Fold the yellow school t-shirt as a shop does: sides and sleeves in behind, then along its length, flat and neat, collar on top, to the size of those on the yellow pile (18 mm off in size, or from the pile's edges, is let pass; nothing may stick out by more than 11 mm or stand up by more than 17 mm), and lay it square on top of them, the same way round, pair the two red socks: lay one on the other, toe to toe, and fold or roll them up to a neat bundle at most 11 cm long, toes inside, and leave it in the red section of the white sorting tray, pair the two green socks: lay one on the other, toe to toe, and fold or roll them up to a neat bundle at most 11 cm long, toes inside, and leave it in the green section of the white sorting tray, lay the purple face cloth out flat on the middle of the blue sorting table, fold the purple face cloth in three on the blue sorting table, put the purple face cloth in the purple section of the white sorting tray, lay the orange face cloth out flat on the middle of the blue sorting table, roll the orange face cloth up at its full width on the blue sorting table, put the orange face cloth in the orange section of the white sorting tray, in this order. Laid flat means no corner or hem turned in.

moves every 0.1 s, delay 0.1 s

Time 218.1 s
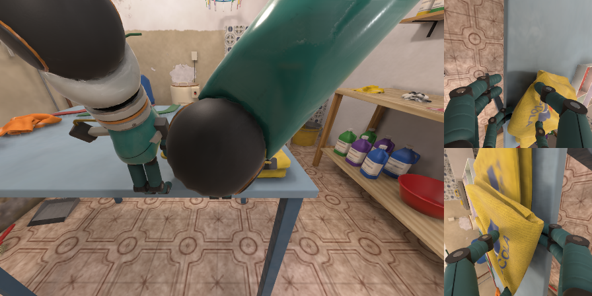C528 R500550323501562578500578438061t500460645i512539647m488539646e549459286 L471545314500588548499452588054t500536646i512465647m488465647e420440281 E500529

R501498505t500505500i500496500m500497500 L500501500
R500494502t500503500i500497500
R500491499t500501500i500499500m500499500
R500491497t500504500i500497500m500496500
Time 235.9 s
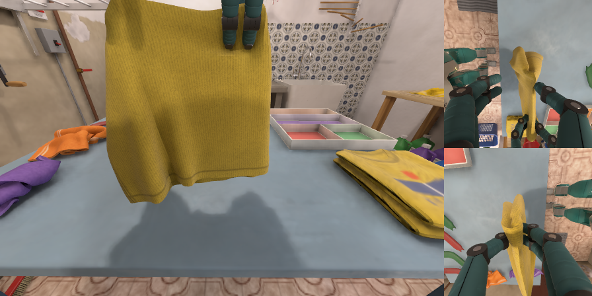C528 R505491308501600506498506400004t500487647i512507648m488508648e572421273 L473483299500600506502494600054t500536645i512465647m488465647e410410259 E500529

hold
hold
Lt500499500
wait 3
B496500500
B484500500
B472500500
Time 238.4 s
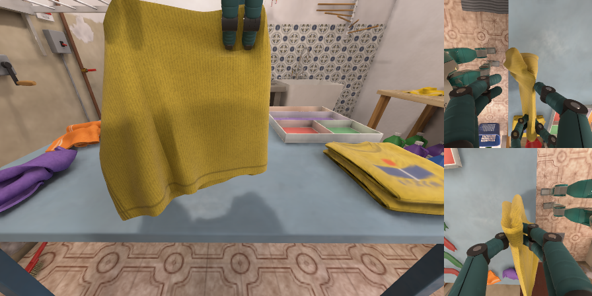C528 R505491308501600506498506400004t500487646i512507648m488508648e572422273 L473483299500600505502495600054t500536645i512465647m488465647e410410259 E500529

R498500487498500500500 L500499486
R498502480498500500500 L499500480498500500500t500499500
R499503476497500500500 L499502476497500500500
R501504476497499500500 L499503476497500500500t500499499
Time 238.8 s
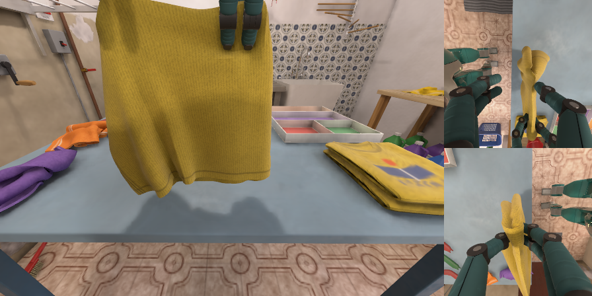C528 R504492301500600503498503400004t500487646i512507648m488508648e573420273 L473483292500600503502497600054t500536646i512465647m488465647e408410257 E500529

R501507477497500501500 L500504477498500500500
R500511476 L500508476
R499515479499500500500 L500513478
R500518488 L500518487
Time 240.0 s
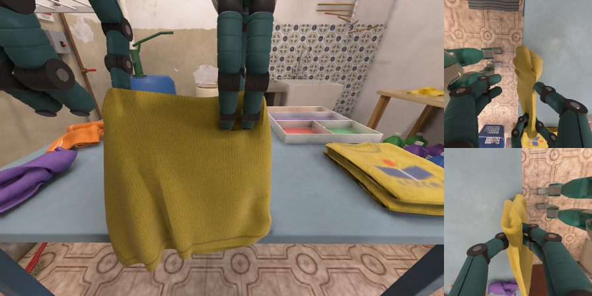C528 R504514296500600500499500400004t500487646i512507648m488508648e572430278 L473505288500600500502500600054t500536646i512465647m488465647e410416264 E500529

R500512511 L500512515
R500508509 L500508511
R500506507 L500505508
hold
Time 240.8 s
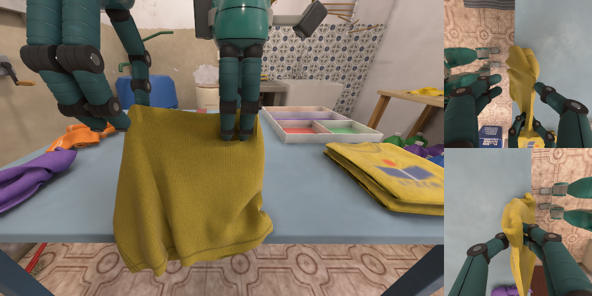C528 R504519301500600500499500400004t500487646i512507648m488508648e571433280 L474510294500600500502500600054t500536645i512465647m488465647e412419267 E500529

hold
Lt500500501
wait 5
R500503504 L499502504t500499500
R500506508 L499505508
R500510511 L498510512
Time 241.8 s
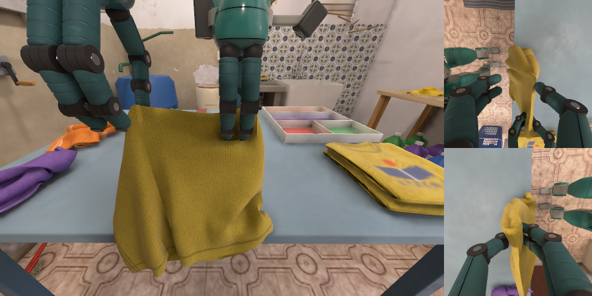C528 R504520303500600500498500400004t500487646i512507648m488508648e570434280 L473510295500600501502499600054t500536646i512465647m488465647e412420268 E500529

R500512514 L498513515
R500513515 L498514516
R500512515 L499513517
R500513514 L499513517500499500500
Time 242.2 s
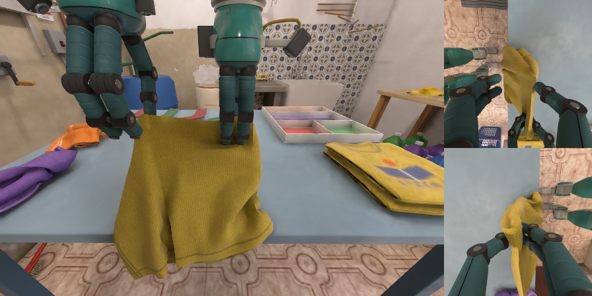C528 R504525308500600500498500400004t500487646i512507648m488508648e568439282 L473516301500600500502500600054t500536646i512465647m488465647e413424271 E500529

R500513514 L500513516
R499512514 L500514516
R499511513 L500513517
R500511513 L499513517t500500499
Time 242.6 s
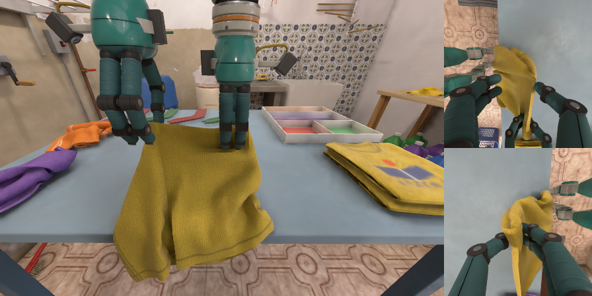C528 R504530314500600500499500400004t500487646i512507648m488508648e566444284 L473521309500600500501500600054t500536646i512465647m488465647e416429275 E500529

R500512513 L499513517
R500512514 L500513517
R501512514 L500514517
R501512513 L499514517
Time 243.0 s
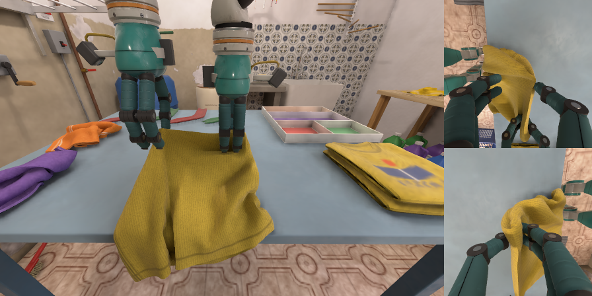C528 R504535320500600500499500400004t500487646i512507648m488508648e564449285 L473527316500600500501500600054t500536645i512465647m488465647e418435279 E500529

R501512512 L499515516
R500512512 L500514516
R500511513 L502514516t500500501
R501511513 L501513516
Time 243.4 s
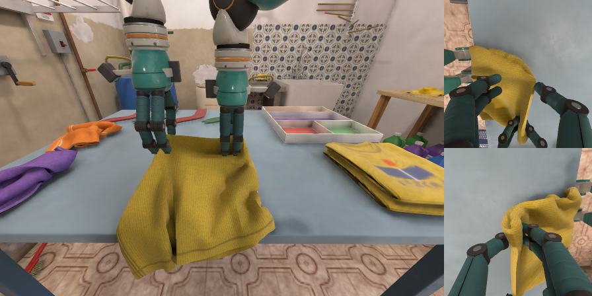C528 R504540326500600500499500400004t500487646i512507648m488508648e561454286 L473533323500600500501500600054t500536645i512465647m488465647e421441282 E500529

R500511513 L501514516
R499510513 L500514516
R499510513 L500514516
R500510514 L500514516
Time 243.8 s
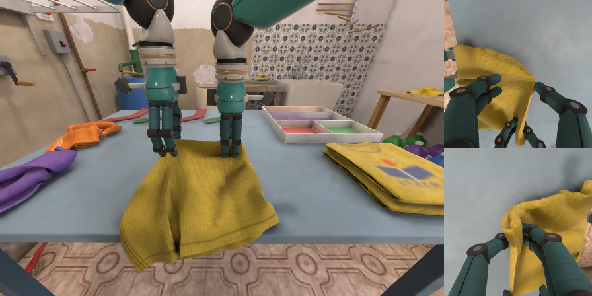C528 R504545331500600500499500400004t500487646i512507648m488508648e558460287 L473539330500600500501500600054t500536646i512465647m488465647e425448284 E500529

R501510514 L501514516
R501509514 L500515516
R500508513 L499515515
R499508512 L500512513
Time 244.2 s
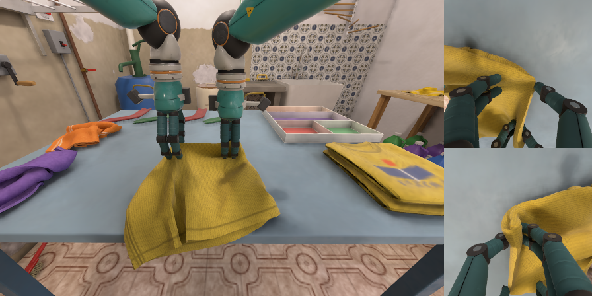C528 R504549337500600500499500400004t500487646i512507648m488508648e553465287 L473546337500600500501500600054t500536646i512465647m488465647e429455286 E500529

R498506511 L500509512
R500504508 L500507509
R501504505 L501506506
L501503504
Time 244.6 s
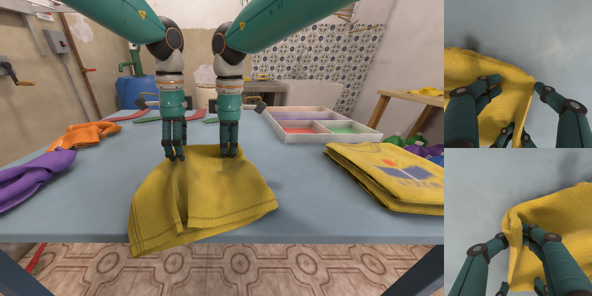C528 R504551341500600500499500400004t500487646i512507648m488508648e550469287 L473550341500600500501500600054t500536646i512465647m488465647e432460287 E500529

Lt500501499
hold
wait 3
L500501500
Lt500500501
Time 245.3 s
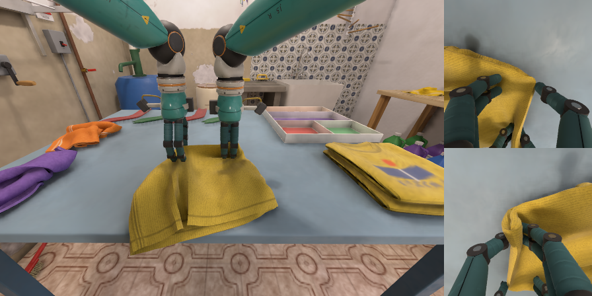C528 R504551341500600500499500400004t500487646i512507648m488508648e550469287 L473550342500600500501500600054t500537645i512465647m488465647e433460287 E500529

L500502500
L500502500
L500503500
hold
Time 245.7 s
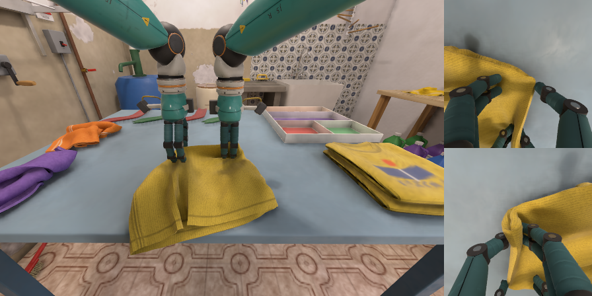C528 R504551341500600500499500400004t500487646i512507648m488508648e550469287 L473551342500600500501500600054t500536646i512465647m488465647e433461287 E500529

L500502500
L500502500
L500502500
hold
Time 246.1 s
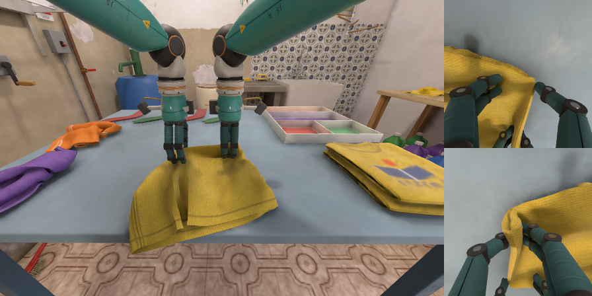C528 R504551341500600500499500400004t500487646i512507648m488508648e550469287 L473552342500600500501500600054t500536646i512465647m488465647e433462287 E500529

L500501500
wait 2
Lt500499500
L500500501t500504500i500496500m500496500
L500501503t500505500
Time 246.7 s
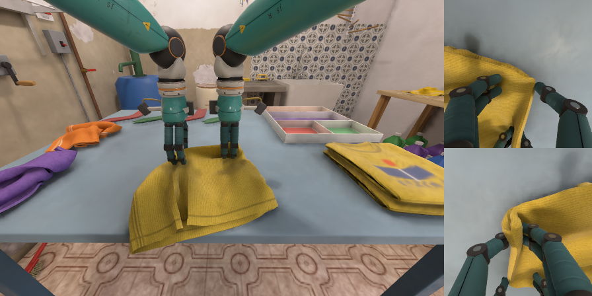C528 R504551341500600500499500400004t500487646i512507648m488508648e550469287 L473552342500600500501500600054t500536646i512465647m488465647e433462287 E500529

L500502505t500510499i500493500m500492500
L500502505t500509499m500494500
L499501505t500510499i500493500m500493500
L499502505t500510500i500492500m500494500
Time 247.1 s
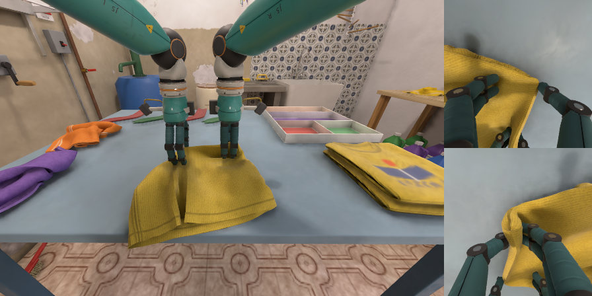C528 R504551341500600500499500400004t500487646i512507648m488508648e550469287 L473553344500600500501500600069t500544645i512459647m488458647e434464288 E500529

L500502505t500511500i500489500m500493500
L500502505t500511499m500493500
L499502504t500510499i500493499m500493500
R500500500 L499502502i500496499
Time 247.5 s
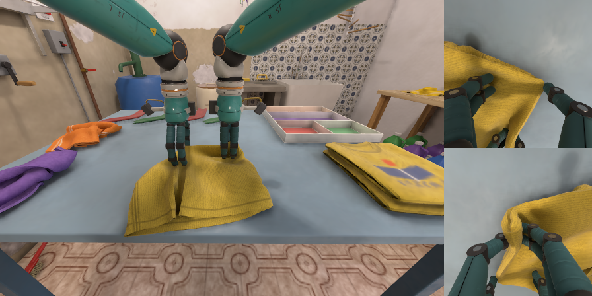C528 R504551342500600500498500400004t500487647i512507648m488508648e550469287 L473553346500600500501500600086t500553645i512449647m488451647e436466288 E500529

L499502501
Lt500504500
Lt500503500i500499500
hold
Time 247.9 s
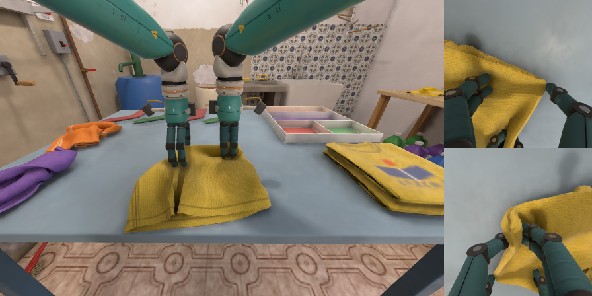C528 R504551342500600500498500400004t500487647i512507648m488508648e549469287 L474554346500600500501500600090t500555645i512447646m488449647e436466288 E500529

Lt500501500i500501500m500500499
L499499499500500500500t500502500i500500501m500499500
L498497498t500503500i500498500m500497500
L497495498500499501500t500506500i500494500m500492500
L496496497t500512500i500487500m500486500
L496497496t500514500i500486500
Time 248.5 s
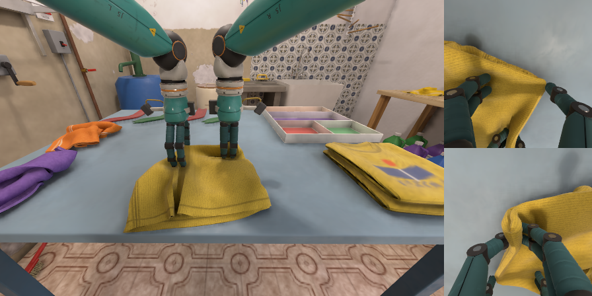C528 R504551342500600500498500400004t500487647i512507648m488508648e550469287 L473553345500600500501500600095t500556645i512444647m488444647e435464288 E500529

L496497495t500507500i500496500m500498500
L497497495t500513498i500492499m500494500
L497497495t500514498i500487499m500490500
L498497496t500512498i500488499
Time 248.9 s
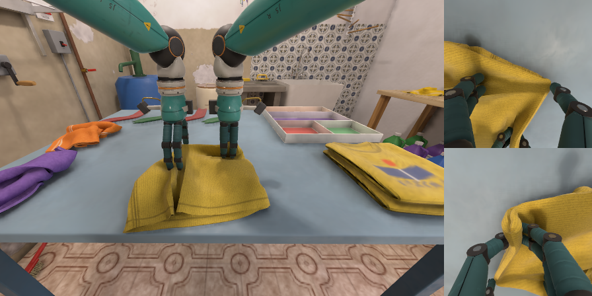C528 R504551342500600500498500400004t500487647i512507648m488508648e550469287 L472552342500600500501500600117t500567646i512433647m488434647e432462287 E500529

L497496498t500508498i500496500
L496495501t500504499
L496497503i500502501
L495499503t500502500
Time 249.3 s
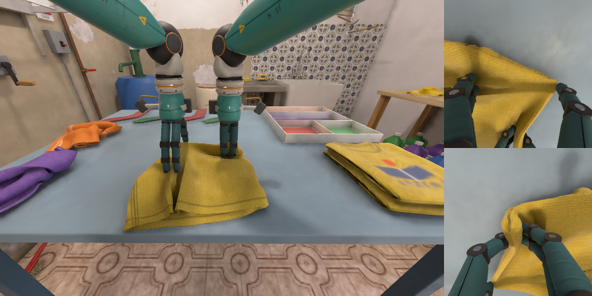C528 R504551342500600500498500400004t500487647i512507648m488508648e549469287 L472550342500600500502500600126t500573646i512425646m488426647e432460287 E500529

L495500503t500502500i500501500
L495500503
L496500503
L495500503t500504498
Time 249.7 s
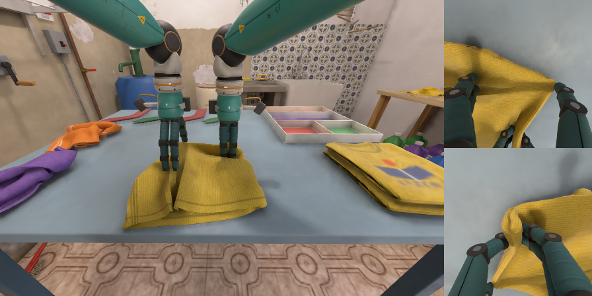C528 R504551342500600500498500400004t500487647i512507648m488508648e549469287 L471550342500600499502501600126t500571647i512426647m488426647e431461287 E500529

L495499503t500505497
L494499503t500507497
Lt500508497
L496500502
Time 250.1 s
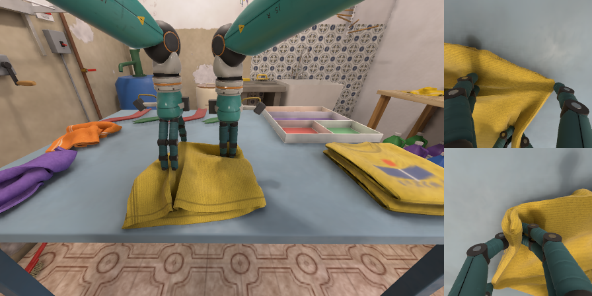C528 R504551342499600500498500400004t500487647i512507648m488508648e549469287 L470550343500600499502501600126t500571647i512426647m488426647e431461287 E500529

hold
Lt500506497
hold
L495499500501499498500
L494497498501499496500
L494496497501499494500
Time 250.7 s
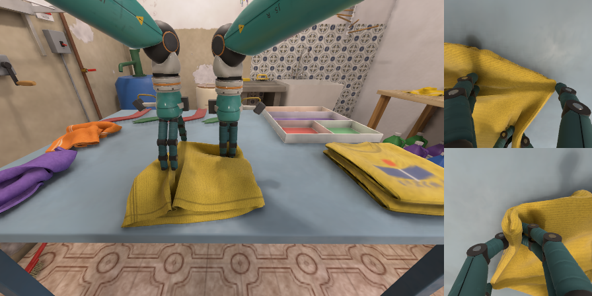C528 R504551342499600500499500400004t500486647i512507648m488507648e549469287 L470550342503600500503500600126t500573646i512426647m488426647e428460287 E500529

L494495498501500494500
L494494499501501493500
L495494499501501493500t500504499
L495494500501501493500
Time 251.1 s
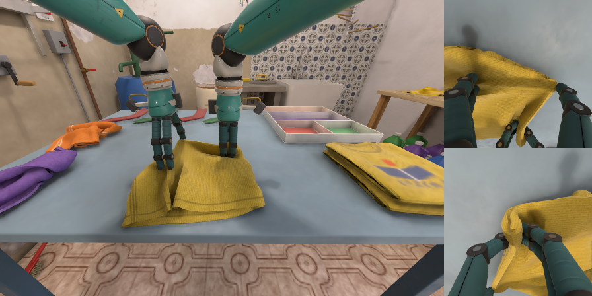C528 R504551342499600500499500400004t500487647i512507648m488508648e549469287 L469548341513599500506499600126t500573646i512426647m488426647e421459285 E500529

L495494500501501493500
L494494500501501492500
L494494500501501492500
L494495500501501492500
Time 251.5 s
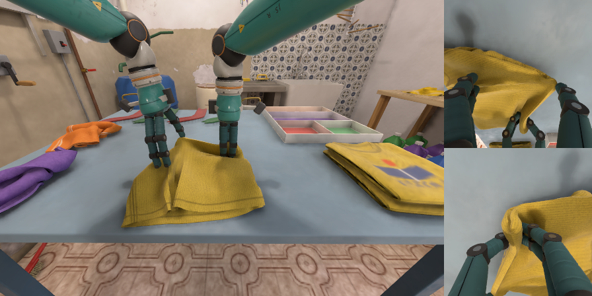C528 R504551342499600500499500400004t500487647i512507648m488508648e549469287 L468545340524597500510497599126t500573646i512426647m488426647e414460283 E500529

L494495500501501492500
L494495500501501492500
L493494500501501492500
L494494500502501491500
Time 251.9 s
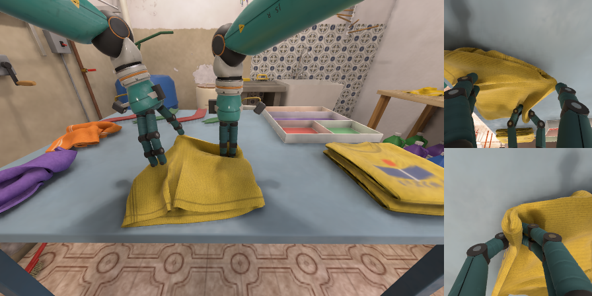C528 R504551342499600500499500400004t500487647i512507649m488508648e549469287 L467544339535594499513496599126t500573646i512426647m488426647e408462281 E500529

L494494500502501491500
L494494500502501491500t500505498
L494494500502501491500
L494494500503501491500
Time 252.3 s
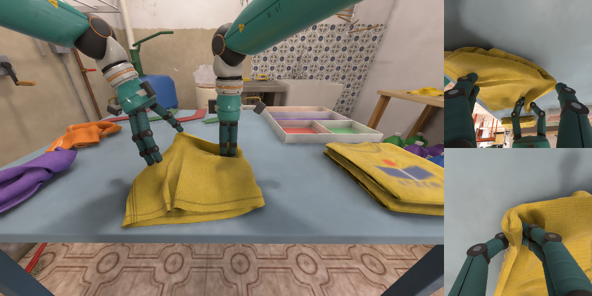C528 R504551342499600500499500400004t500487647i512507649m488508648e550469287 L466542339545589499516493598126t500573646i512426647m488426647e403465279 E500529

L494494499503501490500
L495493499503501490500
L495493500503501490500t500505497
L495493500503501491500
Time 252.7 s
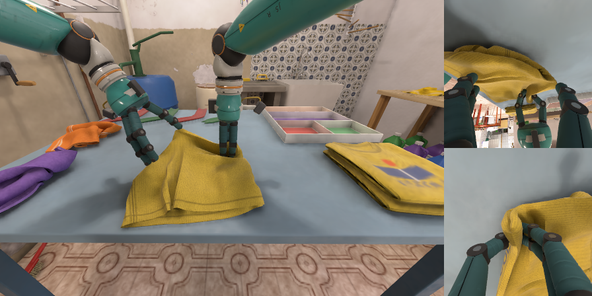C528 R504551342499600500499500400004t500487647i512507649m488508648e550469287 L466540337558581499519487597126t500573646i512426647m488426647e397469275 E500529

L494495501502500494500t500506497
L494496502
L494497503
L493496504t500505498
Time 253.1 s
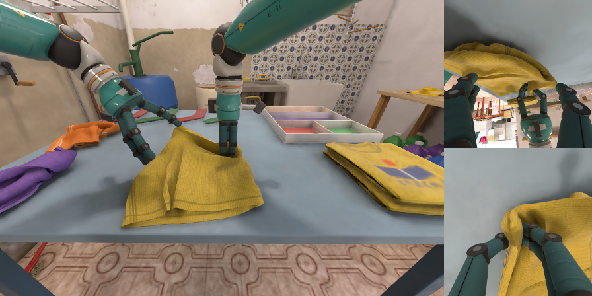C528 R504551342499600501499500400003t500487647i512507649m488507648e550469287 L465539337564577498521485597126t500574646i512426647m488426647e395471274 E500529

L493495505
L492495505
L492495505t500505498
L491495505
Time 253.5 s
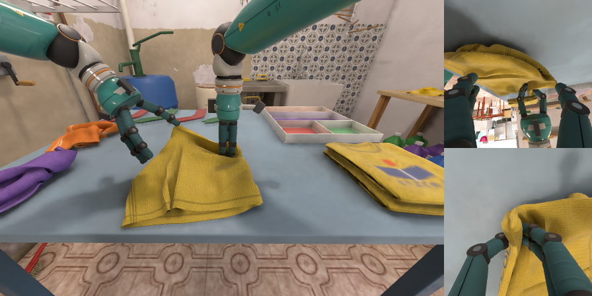C528 R503551342499600501499501400003t500487647i512507649m488507648e549469287 L463538337564577498522485596126t500573646i512426647m488426647e395471274 E500529

L491495506
L491495506
L491495506t500507497
L491495505
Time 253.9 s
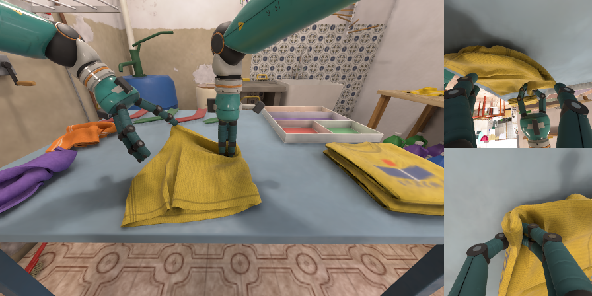C528 R503551342499600501499501400003t500487647i512507649m488507647e549469287 L462538338564577497522485596126t500571647i512426647m488426647e395471274 E500529

L492495505t500508497
R500500500500500500500 L500500500500500500500t500508496
hold
Lt500508496
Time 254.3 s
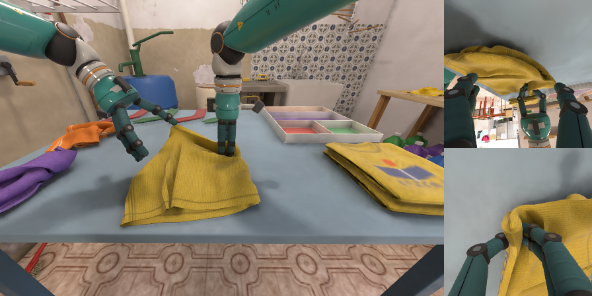C528 R502550342498600501499501400003t500487647i512507649m488507647e549469287 L463538337564577494525486596126t500574646i512426647m488426647e396472275 E500529

hold
Lt500505498
Lt500504499
Lt500503499
L495497503
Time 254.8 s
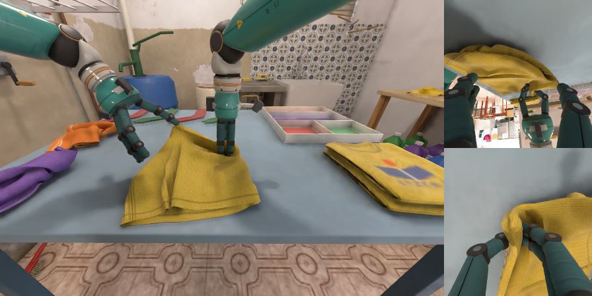C528 R502550342498600501499501400003t500487647i512507649m488507647e549469287 L463538337564577495524486596126t500575646i512426647m488426647e396472275 E500529

L493496503t500503498
L492495503
L492495504
L492496505
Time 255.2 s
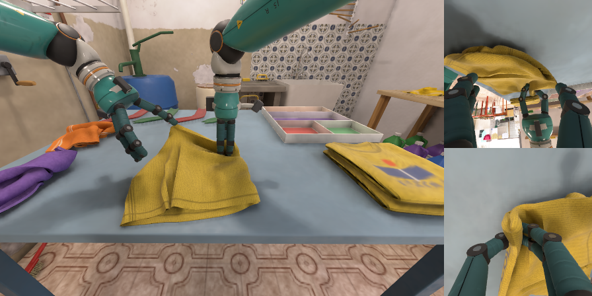C528 R502550342498600501499501400003t500487647i512507649m488507647e549469287 L461537337564577495525486596126t500573646i512426647m488426647e396472275 E500529

L492496505
L492496505
L491495505
L490495505
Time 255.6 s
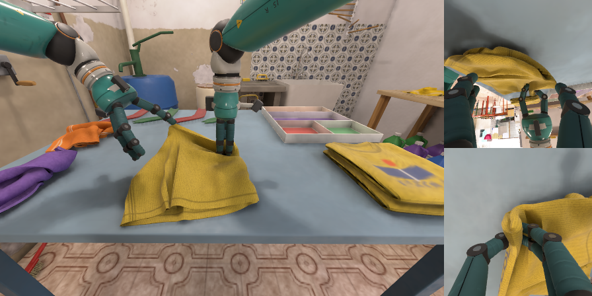C528 R502550342497600501499501400003t500487647i512507649m488507647e549469287 L460537338564577494525487596126t500572646i512426647m488426647e396472275 E500529

L490495506
L489495507
L489494507
L489494507
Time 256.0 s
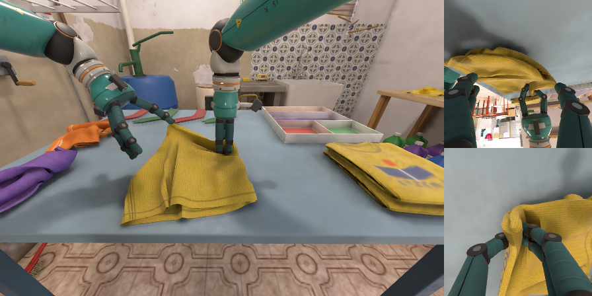C528 R501549342497600501499501400003t500487647i512507649m488507647e549468287 L459536339564577493526487596126t500572647i512426647m488426647e396472275 E500529

L488494507t500507497
L487494507
L487493507
L486493507t500508497
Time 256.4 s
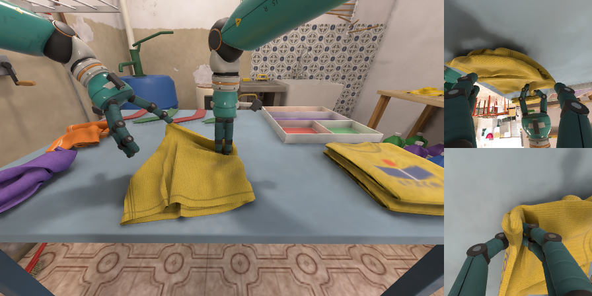C528 R501549342497600502499502400003t500486647i512507649m488506647e549468287 L457536339564577492527487595126t500571647i512426647m488426647e397472275 E500529

L485493508
L484493508
L485492508t500509496
L484492508t500510495
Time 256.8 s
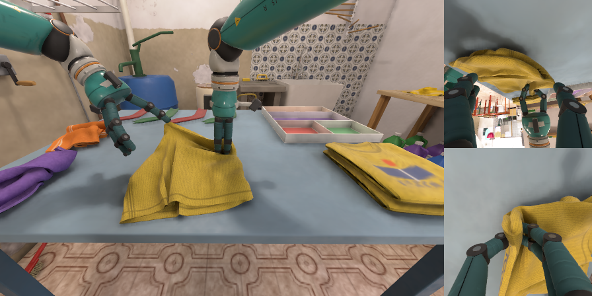C528 R500549342497600502499502400003t500486647i512507649m488506647e548468287 L456535339564577492528488595126t500570648i512426647m488426647e397472275 E500529

L484492508t500511495
Lt500512494
hold
Lt500512494
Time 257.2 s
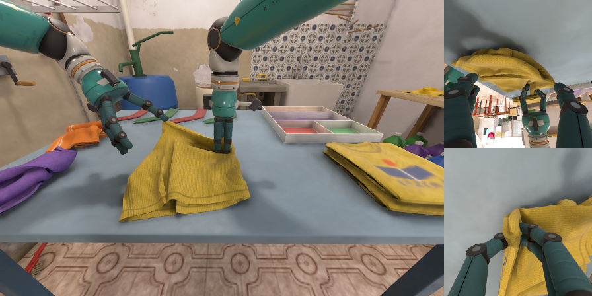C528 R500549342497600502499502400003t500485647i512506648m488505647e548468287 L454535340563577491528488595126t500572646i512426647m488426647e397472275 E500529

hold
hold
hold
hold
hold
Lt500510495
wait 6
Lt500509496
hold
hold
L491499506508492502500t500503499i500501500m500501500
L493503505512492504500t500497501i500504501m500504501
L491503505512496504500t500499499i500503500m500503500
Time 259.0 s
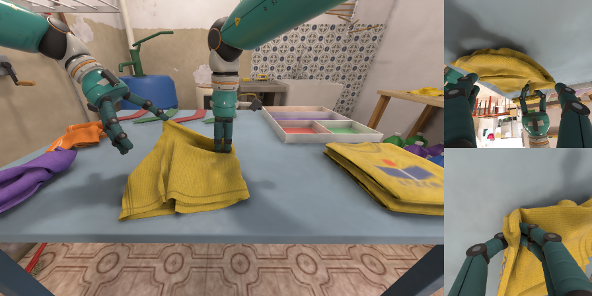C528 R500549342497600502499502400003t500485647i512506648m488505647e548468287 L455536340562578496527483595126t500570647i512427647m488427647e394470273 E500529

L490501506511501505500t500501498i500504500m500504500
L489501507509503505500t500503497i500504499m500503499
L490500508508504505500t500502497i500504499m500503499
L490501507508504506500t500501498i500504500m500504500
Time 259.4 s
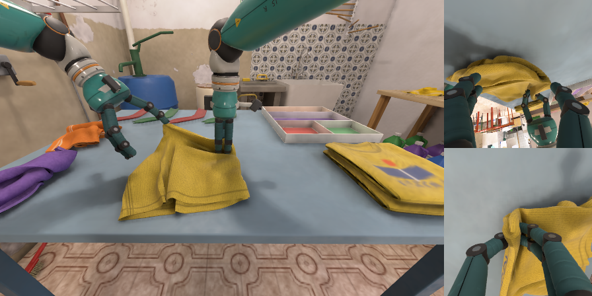C528 R501549342497600501499501400003t500485647i512506648m488505647e548468287 L454538341557582501536474590115t500565647i512433647m488432647e394470274 E500529

L491500507508504506500t500500498i500505500m500505500
L491500506508505506500t500498499i500505500m500505500
L491499506508506506500t500494499i500505500m500504500
L492499506507506505500t500497500i500505500m500504500
